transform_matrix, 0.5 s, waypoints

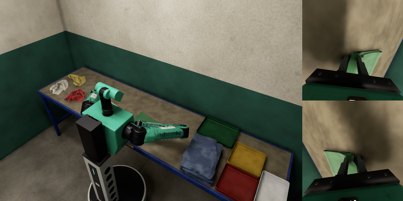R 388 -103 23, 54 -5 -84, -83 8 -55, 27. L 417 118 24, 54 -7 -84, 84 -8 54, 28. Base. Camera -679 -877 1470, 64 44 -63, 57 -82 0
right matrix: -0.099 -0.834 0.542 0.388 -0.995 0.083 -0.055 -0.103 0.001 -0.545 -0.838 0.023; gripper: 0.027
left matrix: 0.106 0.836 0.539 0.417 0.994 -0.084 -0.066 0.118 -0.010 0.543 -0.840 0.024; gripper: 0.028
base: 0.000 0.000 0.000

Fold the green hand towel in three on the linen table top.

right matrix: -0.099 -0.836 0.540 0.393 -0.995 0.082 -0.056 -0.102 0.002 -0.543 -0.840 0.022; gripper: 0.025
left matrix: 0.107 0.836 0.538 0.421 0.994 -0.084 -0.067 0.117 -0.011 0.542 -0.840 0.023; gripper: 0.021
